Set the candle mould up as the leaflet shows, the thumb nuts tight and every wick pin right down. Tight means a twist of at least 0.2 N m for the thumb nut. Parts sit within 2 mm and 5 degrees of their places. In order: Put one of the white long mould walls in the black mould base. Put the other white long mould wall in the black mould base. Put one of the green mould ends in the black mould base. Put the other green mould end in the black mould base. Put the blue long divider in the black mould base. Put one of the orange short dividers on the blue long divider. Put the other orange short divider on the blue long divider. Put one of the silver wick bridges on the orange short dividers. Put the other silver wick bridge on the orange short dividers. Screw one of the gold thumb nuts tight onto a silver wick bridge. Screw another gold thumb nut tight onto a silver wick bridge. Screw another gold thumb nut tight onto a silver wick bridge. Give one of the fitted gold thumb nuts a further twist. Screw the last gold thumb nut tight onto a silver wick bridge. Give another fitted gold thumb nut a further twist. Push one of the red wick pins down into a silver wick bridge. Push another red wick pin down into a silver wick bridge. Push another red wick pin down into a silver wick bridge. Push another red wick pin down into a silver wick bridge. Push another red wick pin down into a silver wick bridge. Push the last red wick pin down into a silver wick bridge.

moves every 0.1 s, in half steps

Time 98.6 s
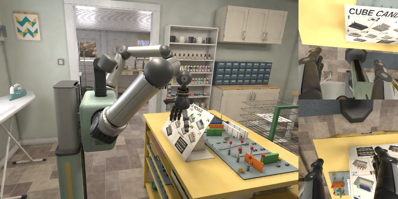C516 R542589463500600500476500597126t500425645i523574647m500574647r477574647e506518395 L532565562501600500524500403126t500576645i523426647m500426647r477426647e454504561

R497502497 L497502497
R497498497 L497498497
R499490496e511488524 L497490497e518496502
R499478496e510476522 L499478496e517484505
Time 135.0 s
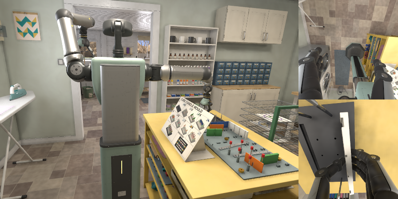C516 R627631621500600502403501477008t500486645i523511647m500511647r477511646e594535554 L370516619500600501598500522126t500576645i523426647m500426647r477426647e367456540

R495500498497500499500
R496500499
R493500498498500501500
R490500497
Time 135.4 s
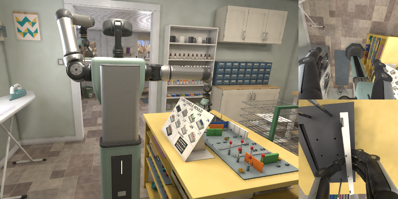C516 R626632621501600501403501476008t500486645i523511647m500511647r477511646e593535556 L371516619500600501598500522126t500576645i523426647m500426647r477426647e367456540

hold
R494498496499500503500
R498500494496500508500
R502502495497500514500
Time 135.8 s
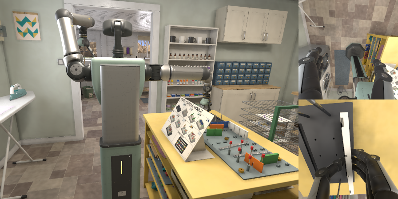C516 R626632621498600499403498476008t500486645i523511647m500511647r477511646e593536558 L370516619500600501598500522126t500576645i523426647m500426647r477426647e367456540

R502504495496500518500
R501506496494500519500
R499504496496500512500e466512593
hold
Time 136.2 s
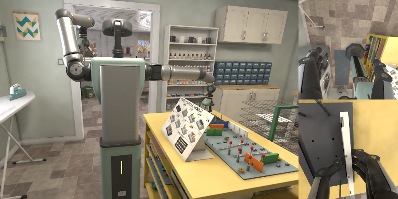C516 R627632622486599497404485477007t500486645i523510646m500511646r477511646e589537570 L370516619500600501598500522126t500576645i523426647m500426647r477426647e367456540

hold
hold
R492500490
R492496490499502498500
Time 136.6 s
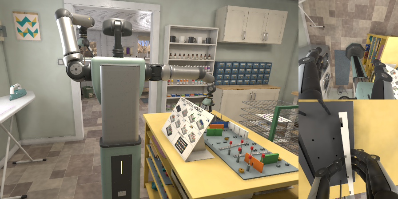C516 R627632622486599497404485477007t500486645i523510646m500511646r477511646e589537570 L370516619500600501598500522126t500576645i523426647m500426647r477426647e366456540

R490492491501502496500
R490490491502502493500
R490492491502500493500
R492494490502500493500
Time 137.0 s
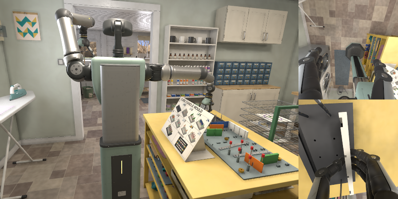C516 R627631622490599498403490477007t500486645i523510646m500511646r477511646e591536565 L371516619500600501598500522126t500576645i523426647m500426647r477426647e366456540

R492496495503502490500i500495498
R492496495503502490500
R494496494502500493500
R494496494502500493500
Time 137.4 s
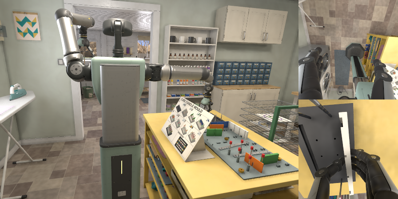C516 R627631621497600499403496477007t500486645i523510646m500511647r477511646e593536559 L370516619500600501598500522126t500576645i523426647m500426647r477426647e366456540

R494496494502502493500
R494496494504502492500
R492496495503502490500
R494496494501500491500
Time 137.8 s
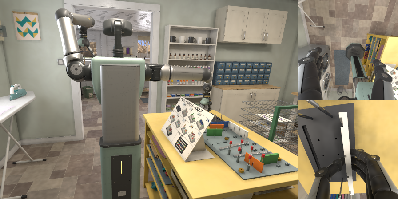C516 R627630621503600501402503479007t500486645i523510646m500511647r477511646e594536554 L371516619500600501598500522126t500576645i523426647m500426647r477426647e366456540

R494496496502500493500
R494498496
hold
hold
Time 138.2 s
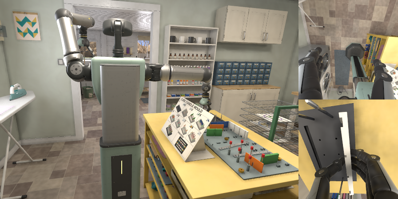C516 R626630621506600501403506479007t500486645i523510646m500511647r477511646e594536553 L371516619500600501598500522126t500576645i523426647m500426647r477426647e366456540

hold
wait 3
R494498494
hold
hold
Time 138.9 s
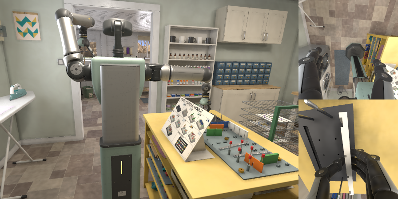C516 R626630621506600502403506479007t500486645i523510646m500511647r477511646e594536552 L370516619500600501598500522126t500576645i523426647m500426647r477426647e366456540

hold
R497502497498500501500
R497506497496500501500
R497506497496500501500
